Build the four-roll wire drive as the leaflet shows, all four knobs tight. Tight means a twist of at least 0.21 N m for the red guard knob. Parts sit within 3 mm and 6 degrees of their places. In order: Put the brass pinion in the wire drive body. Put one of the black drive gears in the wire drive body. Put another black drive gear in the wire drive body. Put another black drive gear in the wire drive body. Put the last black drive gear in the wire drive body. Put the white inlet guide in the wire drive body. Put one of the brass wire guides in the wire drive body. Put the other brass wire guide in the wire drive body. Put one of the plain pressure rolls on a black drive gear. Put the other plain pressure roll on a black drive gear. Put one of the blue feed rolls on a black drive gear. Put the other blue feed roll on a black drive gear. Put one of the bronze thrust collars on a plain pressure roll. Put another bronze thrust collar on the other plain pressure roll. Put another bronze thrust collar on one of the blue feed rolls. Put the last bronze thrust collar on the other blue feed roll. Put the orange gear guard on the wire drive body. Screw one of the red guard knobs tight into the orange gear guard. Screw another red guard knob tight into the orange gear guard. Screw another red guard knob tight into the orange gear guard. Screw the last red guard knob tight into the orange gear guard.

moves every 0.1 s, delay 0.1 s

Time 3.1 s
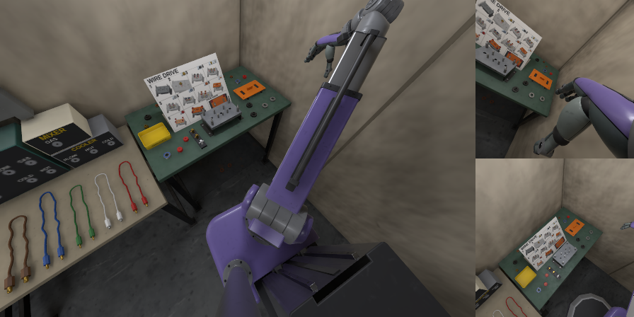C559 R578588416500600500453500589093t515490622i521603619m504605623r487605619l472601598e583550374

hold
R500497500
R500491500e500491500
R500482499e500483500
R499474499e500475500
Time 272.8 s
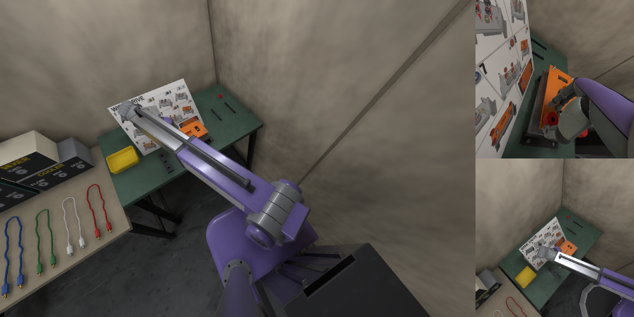C559 R406671403500600499593500536038t513513623i524565623m505568622r492529564l483531556e401620374

R515501510500488500500t502513498i500503500m500502500
R517500503500485500500t499517497m500501500
R515499496500482499500t495518497m500500501
R511498491501479499500t492513497
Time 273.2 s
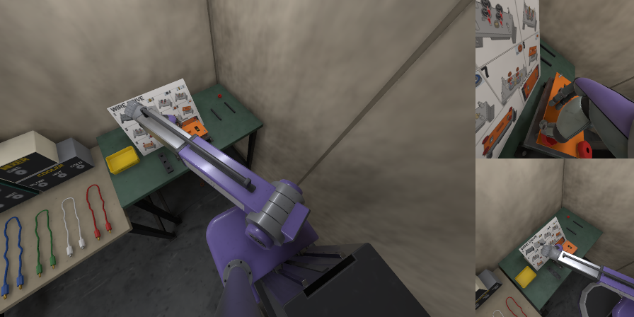C559 R410671404500600499586500551025t520529621i524567623m505569622r493529564l483531556e409620371

R504499488501478500500t491505499m500499500
R498500488500479500500t496498500
R492500489500480500500t498495501
R488499492500480500500t502493502i500502500m500501500r499501506l500500502
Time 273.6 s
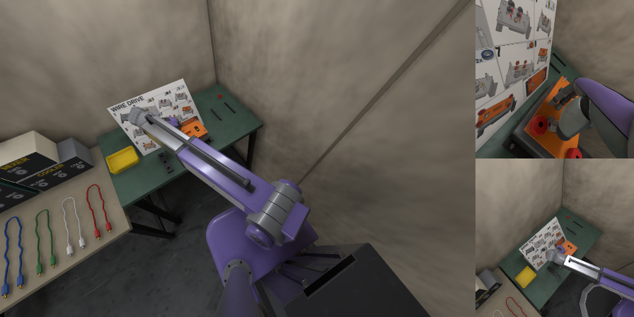C559 R410672400501600499568500573020t511533619i524567623m505568622r493529564l483531556e414620363

R484499497500479501500t503492502
R482499502500479501500t504491502r500500503l500500502
R482499507500480501500t506492502r500500501l500500504
R485500512500480501500t509497501l500500504
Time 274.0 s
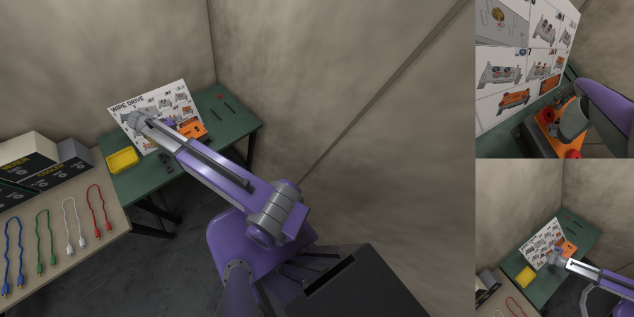C559 R403671400501600499545500589034t509521622i524569623m505569622r492529569l483531559e414620360

R490500516500480501500t509501501
R496499517501480501500t507505500
R502499516501480501500t504508499
R508499513500480501500t500509499
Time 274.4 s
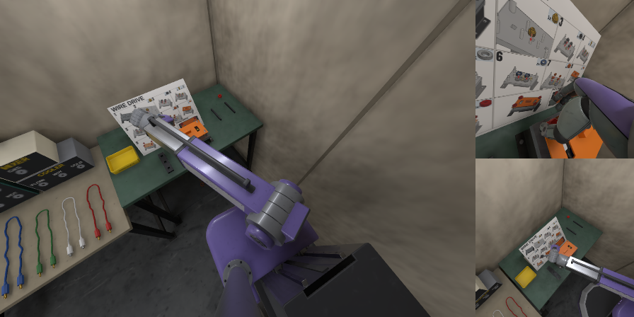C559 R400672406501600500519500598034t520520623i524569623m505569622r492529570l483531562e418620363

R511499508500480501500t497508499
R513499503500480500500
R513499496500480500500
R512500490500480501500t491498500
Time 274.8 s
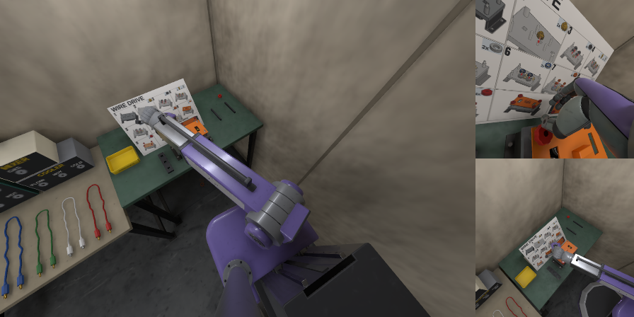C559 R403671407501600499493501600020t523534620i524569623m505569622r492529570l483531562e428620364

R507500485500480501500t489493501
R501501483500479500500t490488502
R494501483500479500500t494484503
R489500484500480501500t499484503
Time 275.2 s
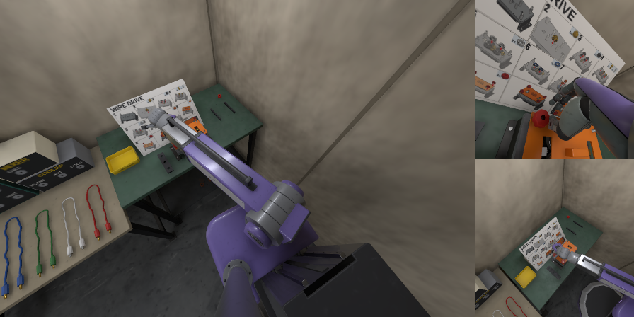C559 R403672402501600500465500594024t507530620i524569623m505569622r492529570l483531562e435620361

R485500488500480501500t503488503
R483500494499480501500t507494502
R483500501499480501500t507499501
R486499505499480501500t505503500
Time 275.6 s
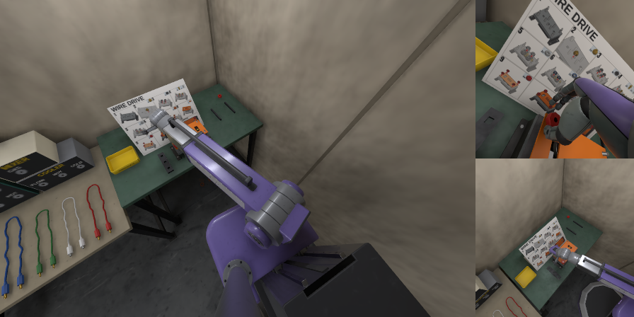C559 R396672399501600500439501579040t513514623i524569623m505569622r492529570l483531562e435620362

R490499509500480501500t504507500
R495499512500480501500t501510499
R500499513500480501500t499512499
R506499513500479500500t495513498
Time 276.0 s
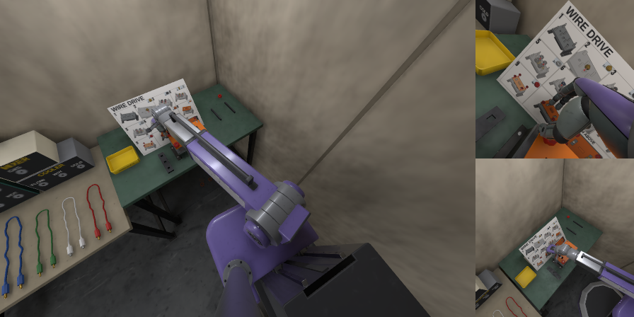C559 R394672403500600500420500560031t524523622i524569623m505569622r492529570l483531562e436620371

R512499509500479500500t492510498
R516500504500479500500t490502499
R517501496499479500500t489495501
R516501490499480500500t491491502
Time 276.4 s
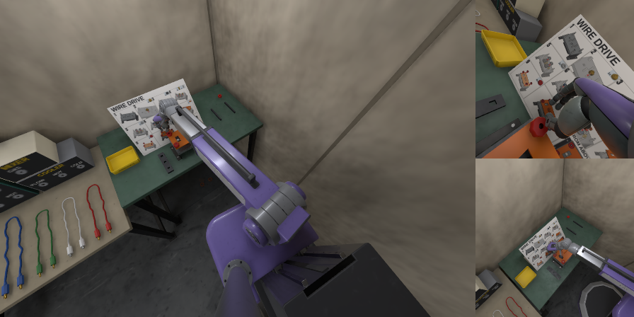C559 R397672404501600500408500539017t514537618i524569623m505569622r492529570l483531562e441620377

R513500484499480501500t494487503
R509500479499480501500t499487503
R502500478499479500500t503489502
R496499479500479500500t507494502
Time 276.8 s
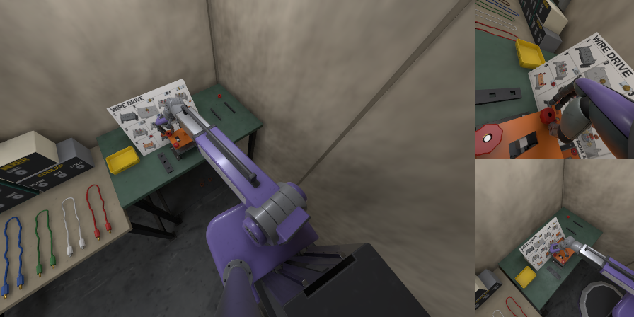C559 R400672397500600500401500512033t506521621i524569623m505569622r492529570l483531562e445620378

R489499483500480500500t508499501
R486499488499480500500t506503500
R484499495499480500500t505506499
R485499502499480500500t502507499
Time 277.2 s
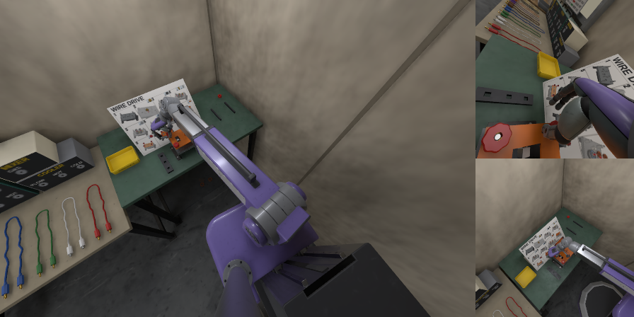C559 R395672392500600500401500485036t516519623i524569623m505569622r492529570l483531562e439620381

R488499508499480500500t500507499
R492499513500480500500t497507499
R499500518500481500500t494504499
R507500519500482501500t493500500
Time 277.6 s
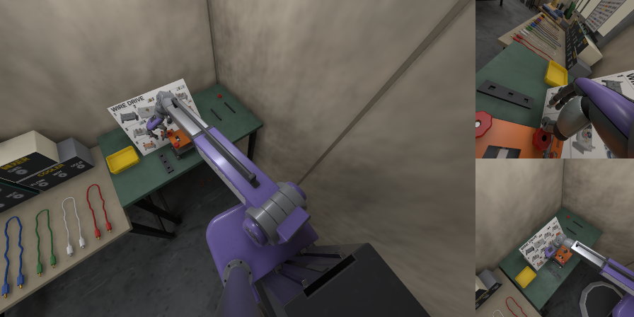C559 R392672397501600500410501457023t517531620i524569623m505569622r492529570l483531562e432620391

R516500516499485500500t493497501
R524500510499489500500t496495501
R527499501500491500500t500497500m501500500r500500503l500500503
R525498493500492500500t502497500
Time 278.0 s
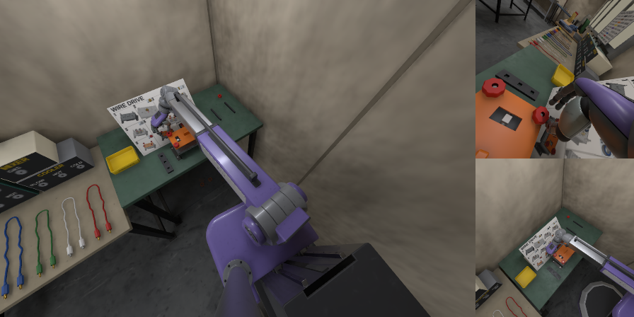C559 R399672399500600500417500444028t512526621i524569623m506569622r492529571l483531562e435621398

R517498493500494500500r500501503l500500504
hold
Rm500501500r500501503l500501502
Rt501500501l500501502
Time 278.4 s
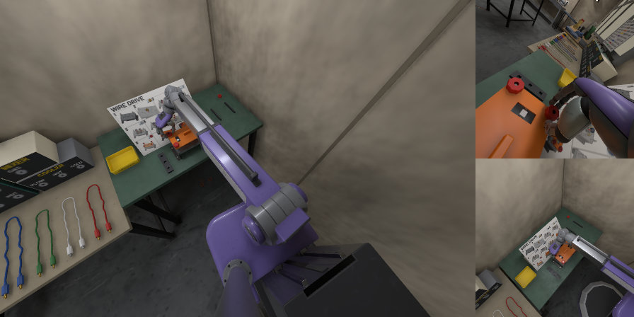C559 R403672398500600500420500440030t514525621i524569623m506569622r492530575l482531566e438621398

Rr499501502l500501502
Rt501503500i500499500m500497500r499501502l500501504
R502498500500501500500t500506500i500496501m500494501
R502498500500502500500i500492500m500496501
Rt500502500i500496500m500501500
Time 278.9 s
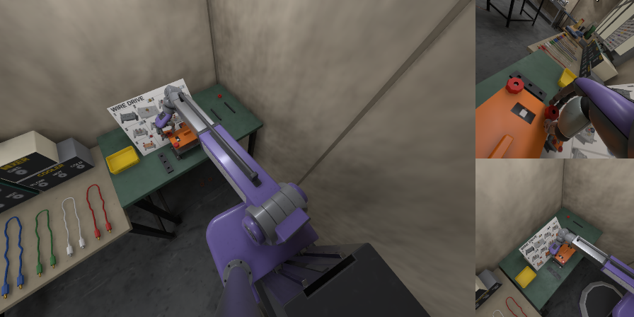C559 R403672398500600499420500441025t515528622i524567623m506567623r491532578l482532570e438620398

R501499500501502500500t501506498i499496499m500495498
Rt502518494i498491498m499489496r500499496l501500498
R501499500500502500500t503523491i498487497m499487495l501499496
R502499500500502500500r500499496
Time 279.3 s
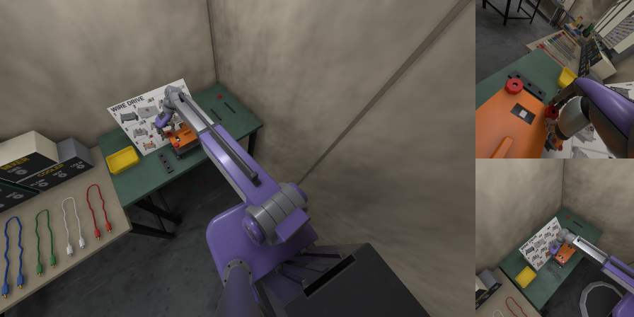C559 R403672398500600500418500442022t515529622i524566623m506566623r491531577l482532568e438620397

R502499500500508500500i498487497m500488496r500499496l501499496
R502499500500517500500t503522492r500499496l502500496
R502499499500526500500t503523491i498486496m500488495r500499496l501500496
R502499499500532500500t503526489i498484496m500486494r500499496l501500496
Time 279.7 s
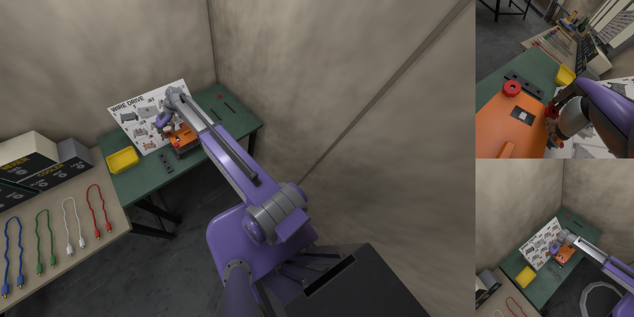C559 R403672398500600499410500456021t515530622i524566623m506566623r491530573l484531563e442620393

R502499499501536500500t504529487i498483495m499484493r500499496l500499496
R502499499501537500500t505530486i497482495r500499496l500500497
R502498499501537500500r500499496l500500498
R502498499501537500500r500500496
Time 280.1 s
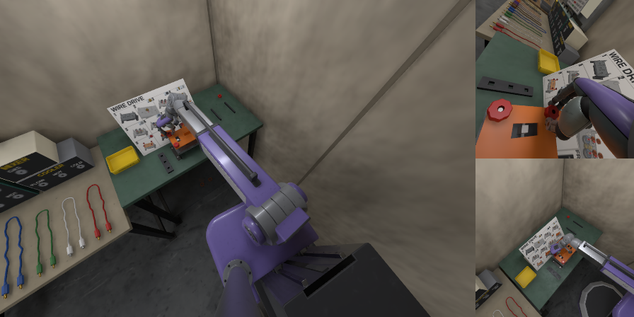C559 R403672398501600499400501507020t514530621i524566623m505565623r491529568l483531558e446620380

R502499499501537500500r500500496l500500499
R502499499501537500500
R501499499501536500500
R501499499501537500500
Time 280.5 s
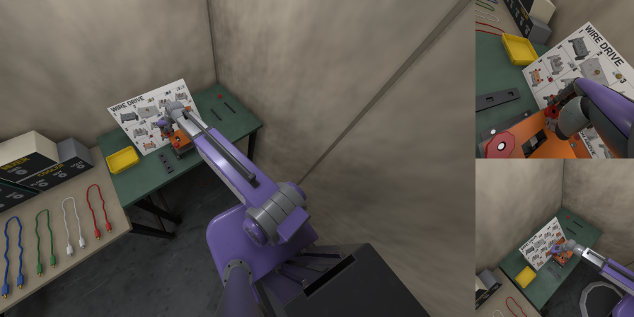C559 R403672398500600499413501549020t515531621i523566623m505565623r492529565l483531556e445620368

R501499499500537500500
R501499499500537500500
R501499499501536499500t503529487r500500497
R501498499501537499500
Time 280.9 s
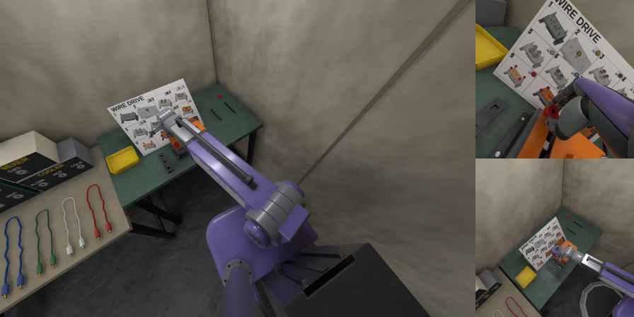C559 R403672398500600499446501584020t515531621i523566623m505565623r492529565l483531556e439620359

R501499499501537499500
R501499499500537499500
R501499499500537499500
R501498500500537500500
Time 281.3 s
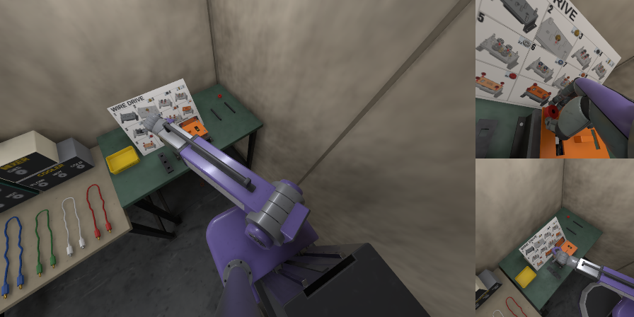C559 R402672398500600500492500600020t515531621i523566623m505565623r492528564l483531556e427620355

R501498499500537500500
R501499500500536499500
R501499500500537499500
R501498500500537499500
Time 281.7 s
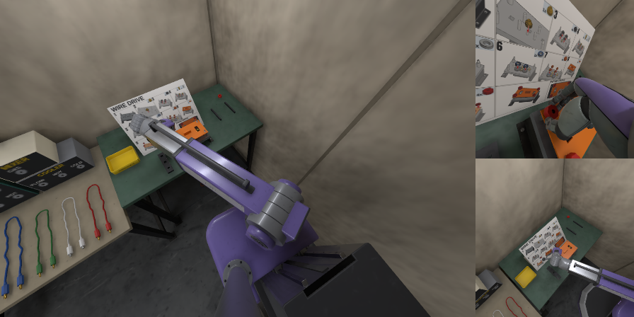C559 R402672398500600500541500591020t514531621i524566623m505565623r492528564l483531556e414620357

R501498500500537500500
R501499499500536500500
R502498499500536500500
R502498499499537500500
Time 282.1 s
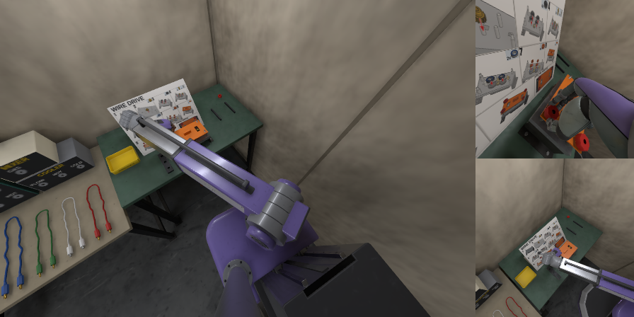C559 R402672398500600501579499561020t511531621i524565623m505566623r492528564l483531556e403620364

R502498499499536500500t509528487
R502498499499533500500
R502498498499524500500t513528487i497485495m500483493
R502498497499513500500
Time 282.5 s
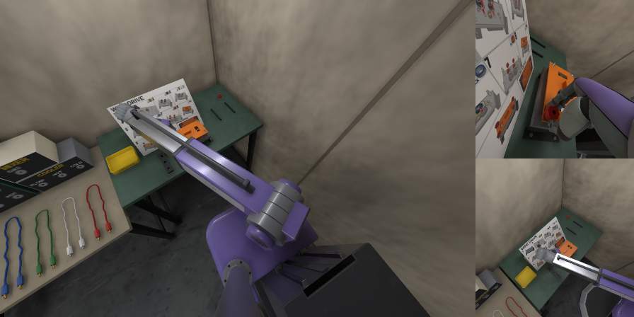C559 R402672398500600501598499520020t507530621i524562623m506567623r492528564l483531556e396620374

Rt515530487i497487496
hold
R501498499500500500500t515530486m498482492
hold
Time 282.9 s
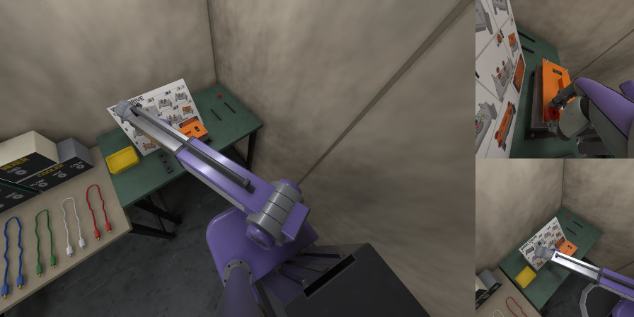C559 R402672398501600500599499514020t509530621i524562622m507567623r492528564l483531556e396621375

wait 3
Rt509519494i498491498m500488496r500500499
Rt501503499i500499499m500498499r500500499l500500501
R502497498t500499500i500501500m500501500r499500500l500500499
Rr499500500l501500500
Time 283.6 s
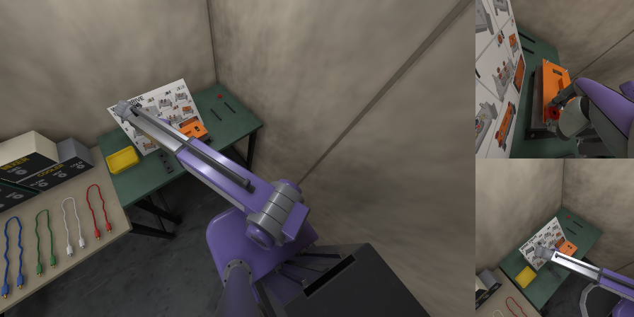C559 R402672398501600501599499514023t511528622i525564623m506568623r492528564l482531556e395621375

R501497499t500500499i499500500m500501500r500500499l501500500
Rt500500499i499500500r501500500l500500501
R501498500t500497500i500503500m500504500
Rt502492500i499508499m500507499r500501505l500499505
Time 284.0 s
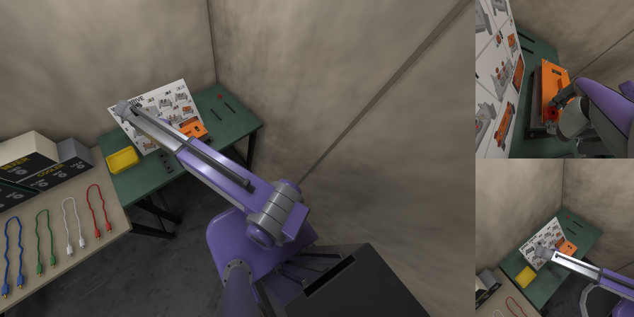C559 R402671398501600500599499514025t511527621i524566623m506569623r492528564l483531556e395620376

Rt503494501i499510500m500505500r499501506l500500508
Ri499506500m500502500l500501510
R502493500i500501501r499502508
R503483501500499501500t501500500i500499500m501499500r500502507
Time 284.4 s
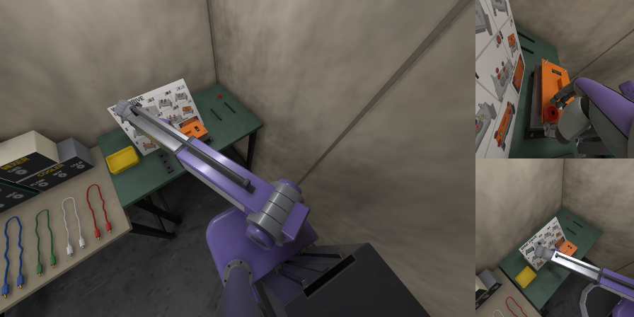C559 R402671398501600500599499514039t514521622i523575623m506575623r491530572l482531564e395620376

R515478507500496501500r500501503l500502504
R534484517500490501500r500501502l500501504
R551494526500486501500r500500501l500501502
R560501531500483500500l500500502
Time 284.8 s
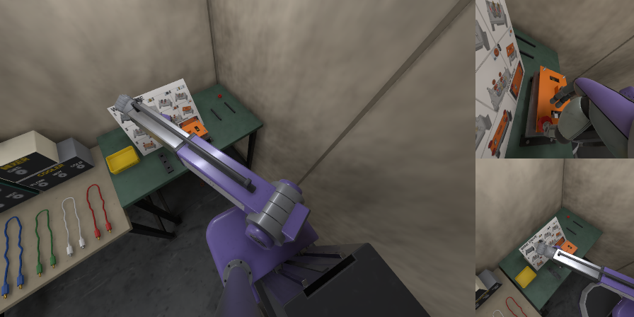C559 R410665403500600500598500522038t514521622i524574623m507574623r491531577l482532569e407614378

R562505532500482500500
R563507533500481500500
R564507533501481500500
R563508533501482500500
